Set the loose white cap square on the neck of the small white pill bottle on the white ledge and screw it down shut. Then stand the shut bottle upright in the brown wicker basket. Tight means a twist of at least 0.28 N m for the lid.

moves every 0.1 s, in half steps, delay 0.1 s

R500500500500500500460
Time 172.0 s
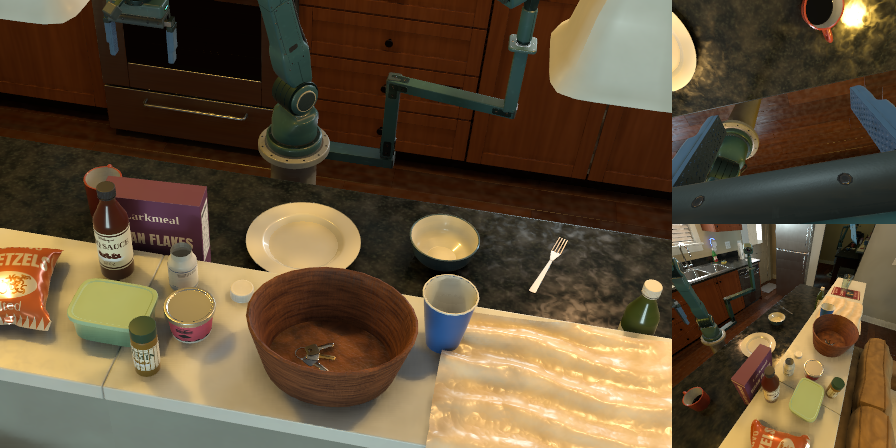C542 R417755656500600500402500518110

R507502490499500502460
R516506475496500503460
R530510450496500505460
R540514428492500507470
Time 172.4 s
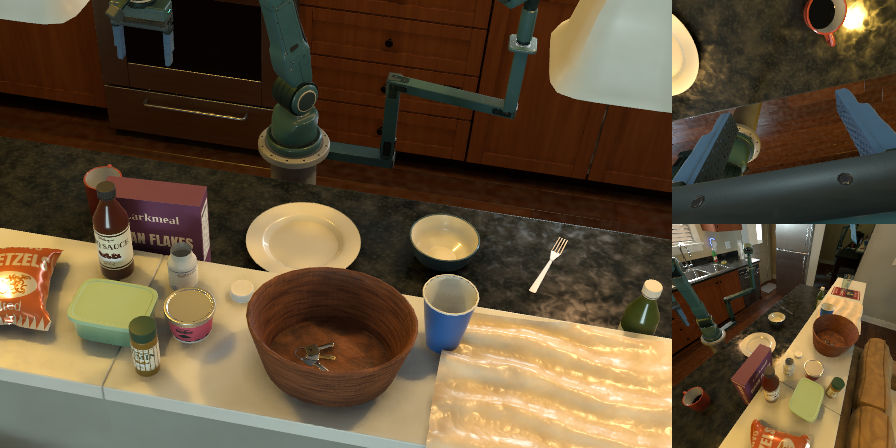C542 R419756652498600498402499518069

R550518413489500508500
R556520409485500508500
R559520404483500508500
R559520404482502509500
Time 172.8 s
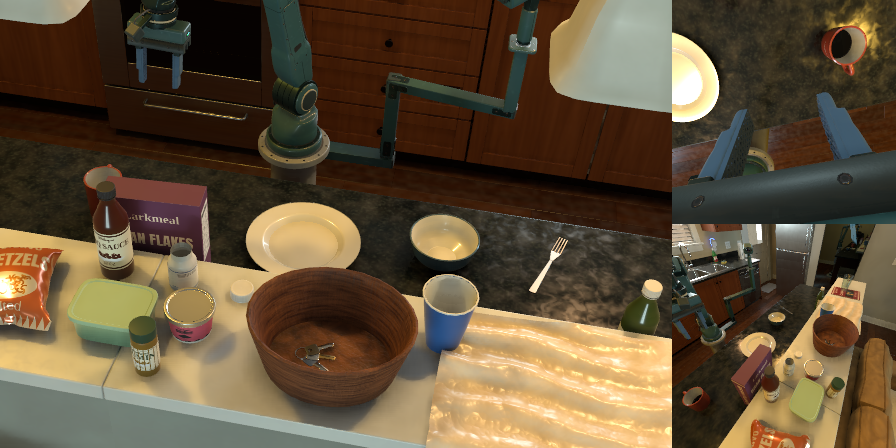C542 R430759634492599490402494519057

R557520403481500507500
R559518402480500506500
R560518400479500503500
R561518398479500501500
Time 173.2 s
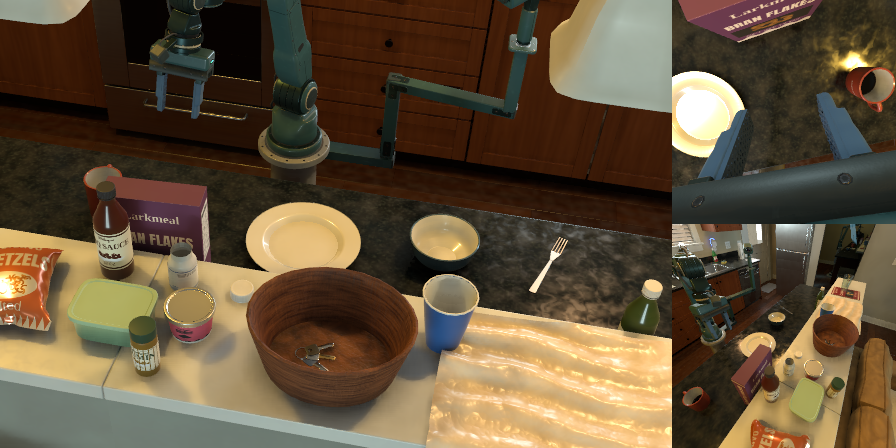C542 R441763615488597477402493520057

R560520400479498501500
R560520400478498499500
R559520402478498499500
R559518402479498497500
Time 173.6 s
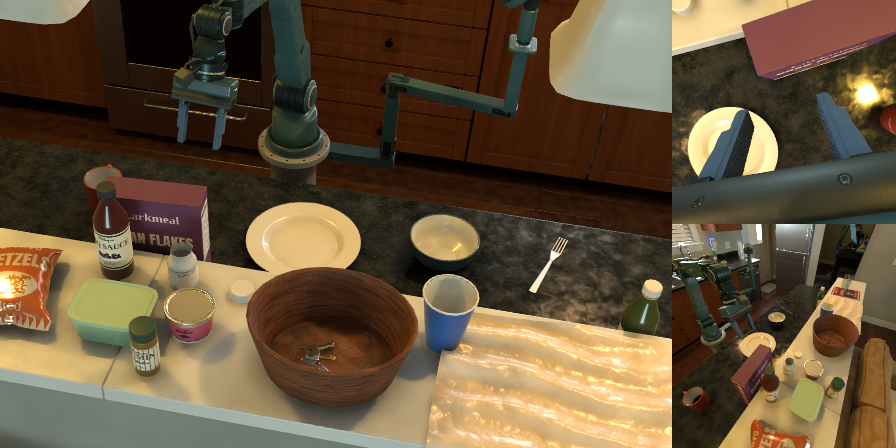C542 R453767596488593465402495520057

R559518402479498497500
R559520402479496497500
R559524404478496499500
R557528403480496500500
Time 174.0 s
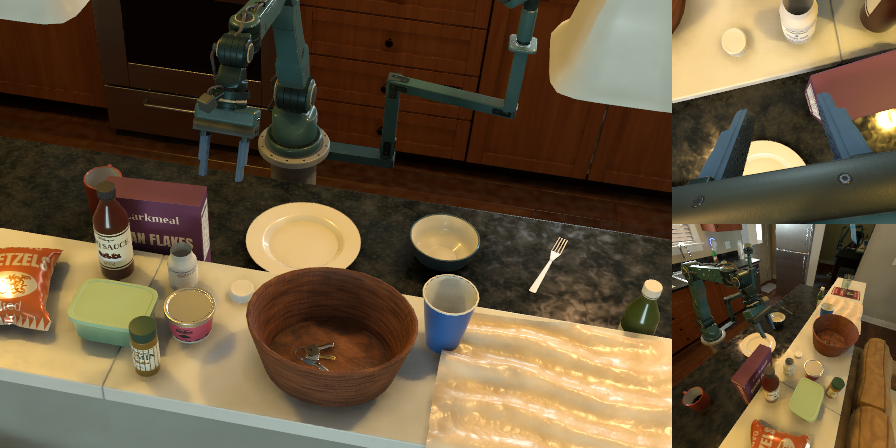C542 R464771577490587452402499518057

R550540408483498499500
R542552416485498499500
R529566430488500501500
R518574442493500501500
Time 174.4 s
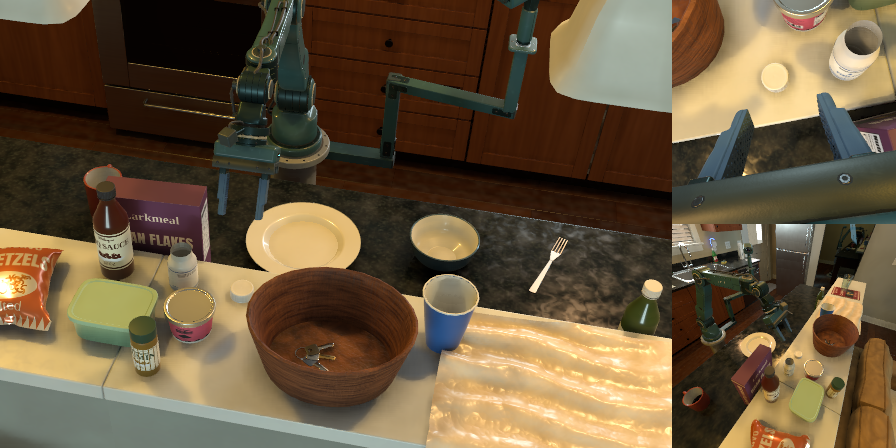C542 R473781560491582444402501517057

R508582455
R503580466497500501500
R499570478
R498550486499502502500
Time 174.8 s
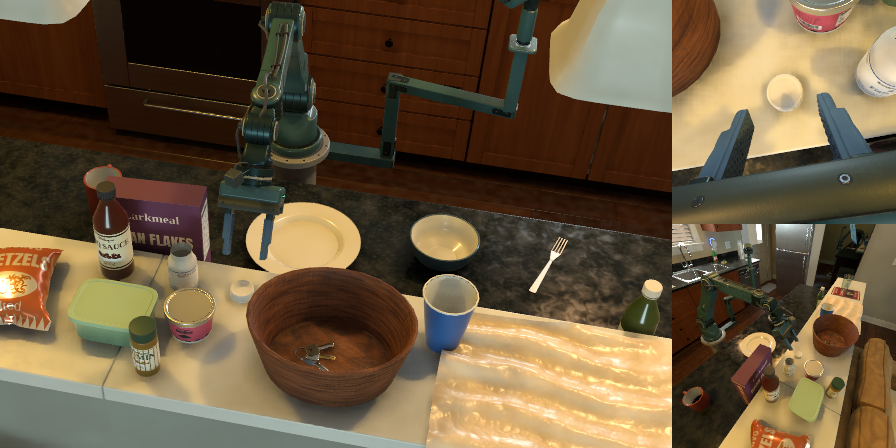C542 R474796553490581443402501518057

R497526492
R499512497
hold
hold
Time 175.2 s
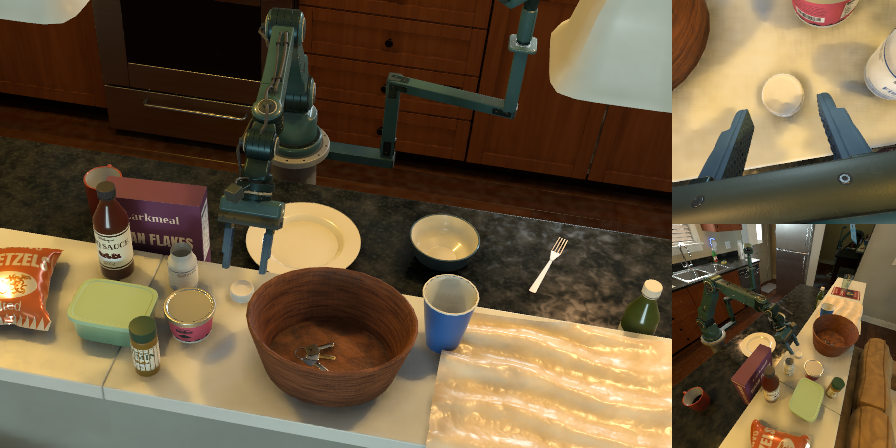C542 R474800552489581442402500518057

hold
R500508491
R498520481499500502500
R497530474
R497530474
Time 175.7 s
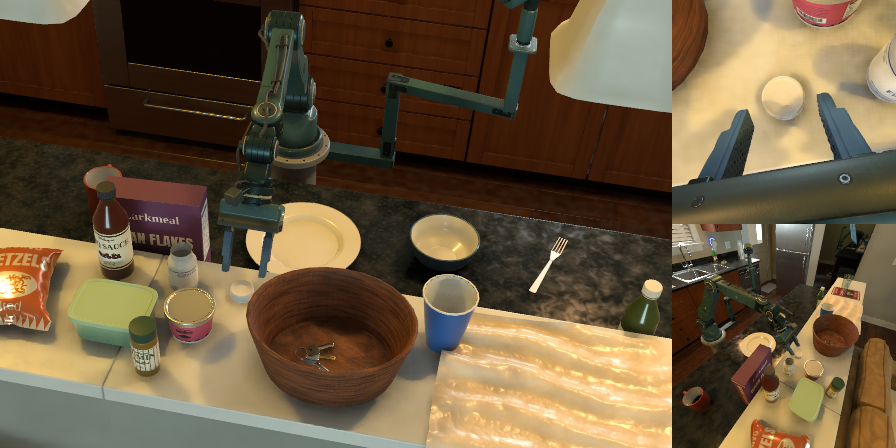C542 R473802549489581442402500518057

R497526479
R499520484
R500510491
R500504496
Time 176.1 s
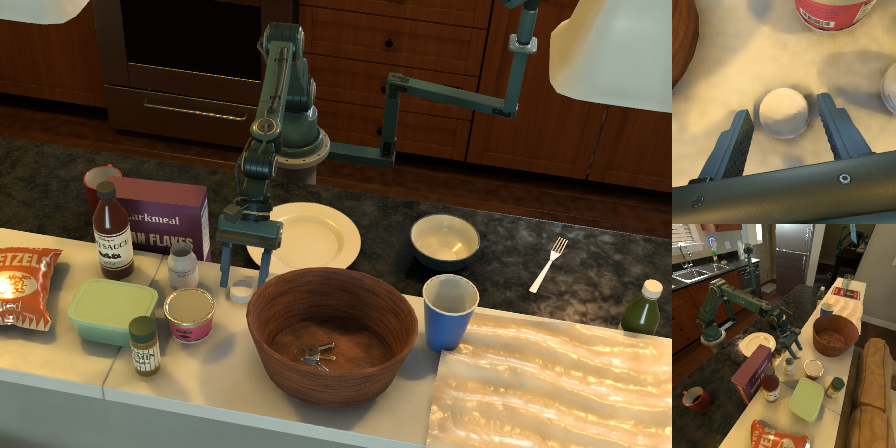C542 R473807546489581442402500518057

hold
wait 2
R500500500500500500460
R500500500500500500460
R500500500500500500460
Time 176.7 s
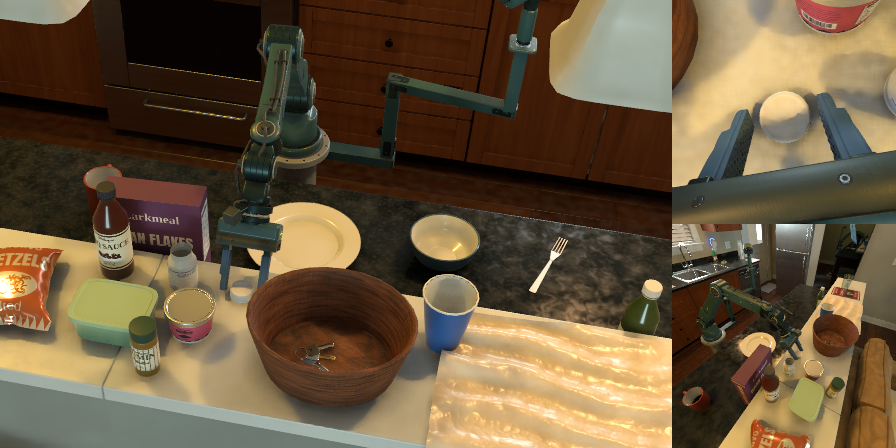C542 R473807545489581442402500518043

R500500500500500500460
R500500500500500500490
R500500500500500500490
R497490501500498500490
R493470501500494500500
R486442502500490500500
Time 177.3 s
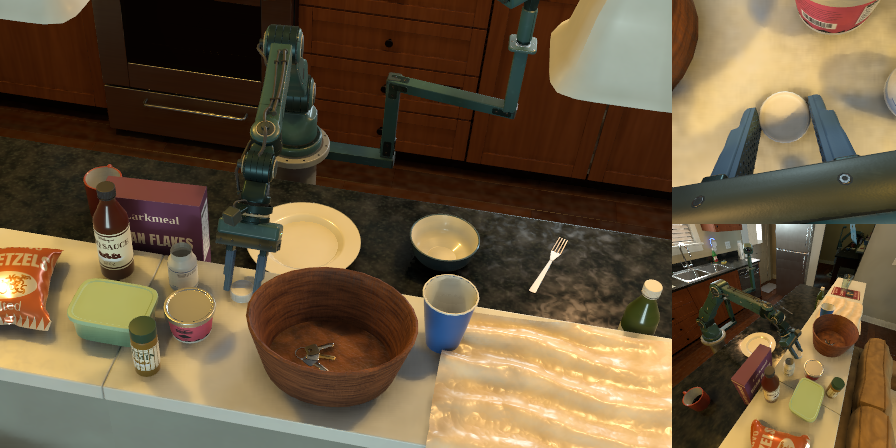C542 R473806545489581442402500518043

R479418503500486500500
R471400506500482500500
R463396509500480500500
R449414509501478498500
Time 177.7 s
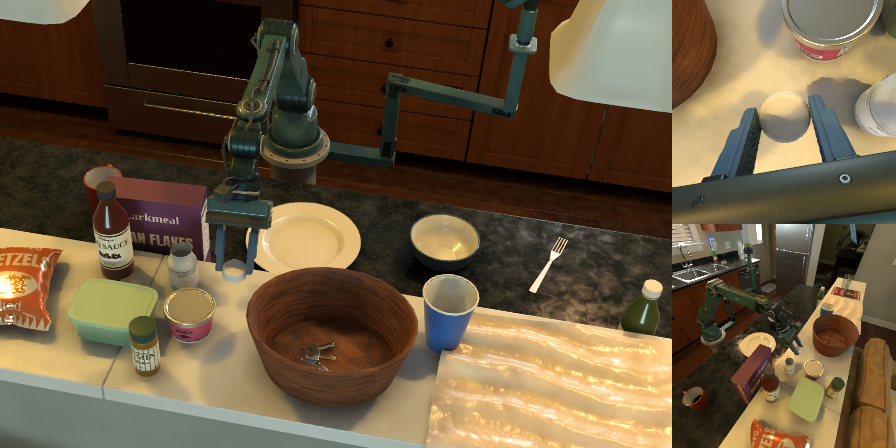C542 R468790546495581441400500507043

R432444512501478498500
R418474515500478500500
R415492515498478499500
R428506512500482500500
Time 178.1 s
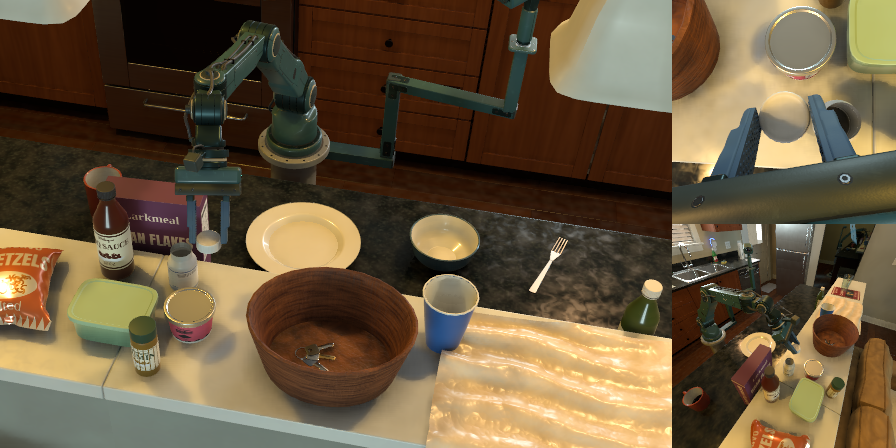C542 R455779549504581441400500493043

R454516509500488500500
R480516504500494500500
hold
hold
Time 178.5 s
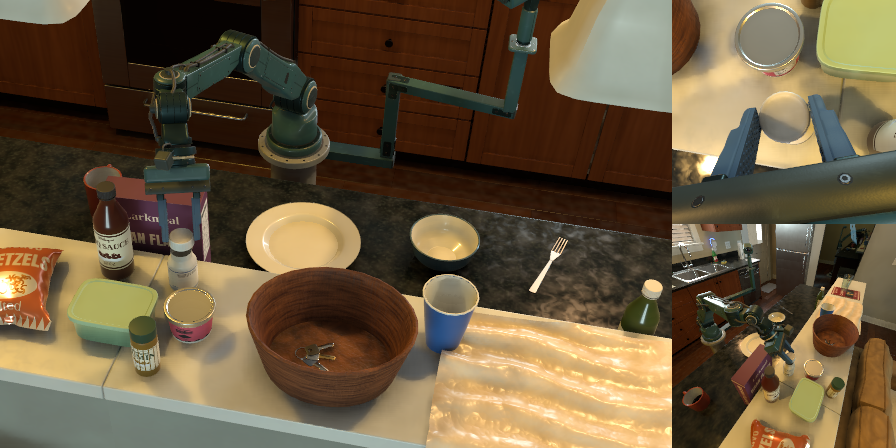C542 R446782550509581442401500485043

R500500500
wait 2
R500502500
R502506501
R502508501
R500510500
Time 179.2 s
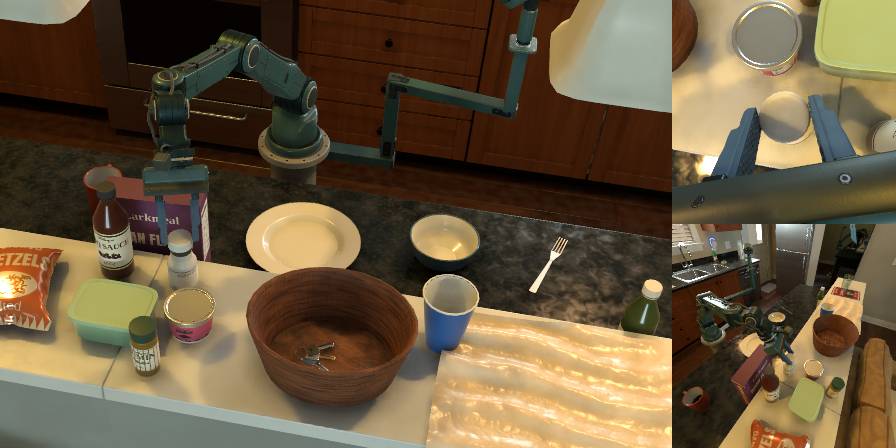C542 R446783551509581442401500485043

R500510500
R500512500
R500510500
R500512500
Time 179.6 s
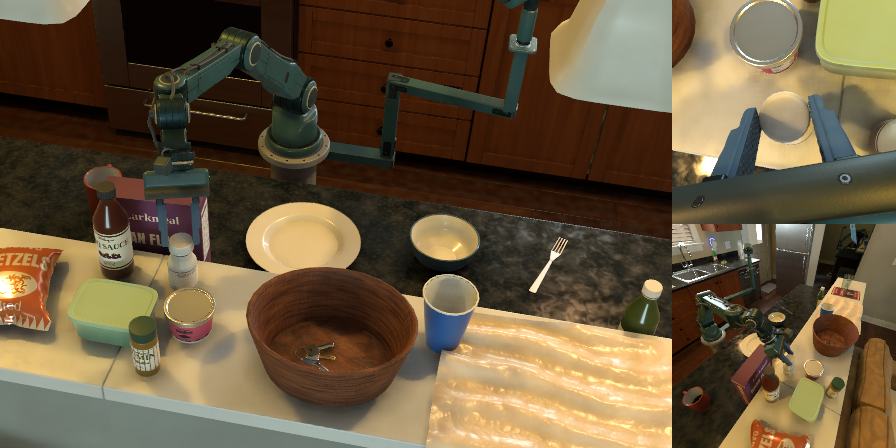C542 R446784551509581442401500485043

R500512500
R500512500
R500512500
R500500500
